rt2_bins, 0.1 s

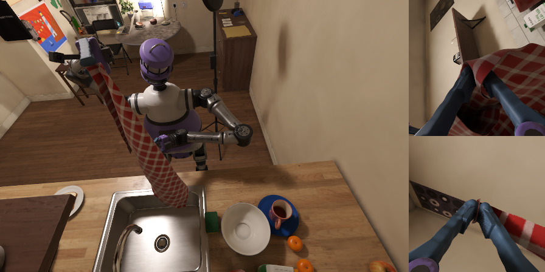R 554 11 812, 89 36 28, 26 10 -96, 1. L 415 -53 295, 57 -78 25, 47 6 -88, 2. Camera 925 241 1004, -63 -1 -78, 6 100 -6

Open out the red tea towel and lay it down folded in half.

0 128 128 128 128 128 128 255 128 128 128 128 128 128 255
